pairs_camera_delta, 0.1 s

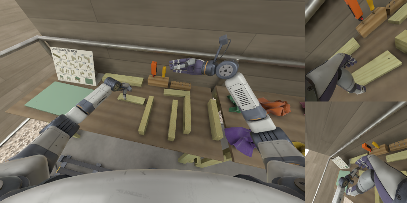R 100 -179 498, -99 7 8, 4 -50 86, 85, tips 15 -3 125, 21 97 126, 4 97 125, -13 97 122, -27 96 106. L -201 -60 829, 0 62 79, -27 76 -59, 79, tips 15 0 124, 21 -94 126, 4 -94 125, -12 -95 122, -27 -92 108. Base. Head 0 52. Camera 684, 0 -62 -79

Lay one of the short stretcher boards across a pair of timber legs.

R: position x=+0 y=+1 z=+0 rotation rx=+0.0 ry=+0.0 rz=-0.1 grip=+1 thumb thumb_x=+0 thumb_y=+0 thumb_z=+0 index index_x=+0 index_y=+0 index_z=+0 middle middle_x=+0 middle_y=+1 middle_z=+0 ring ring_x=+0 ring_y=+0 ring_z=+0 little little_x=+0 little_y=+2 little_z=+0 | L: position x=+0 y=+1 z=+1 grip=+1 thumb thumb_x=+0 thumb_y=+0 thumb_z=+0 index index_x=+0 index_y=+0 index_z=+0 middle middle_x=+0 middle_y=-1 middle_z=+0 ring ring_x=+0 ring_y=+0 ring_z=+0 little little_x=-1 little_y=-3 little_z=-1 | base forward=+0 left=+0 turn_left=+0.0 | head pan=-0.1 tilt=+0.0
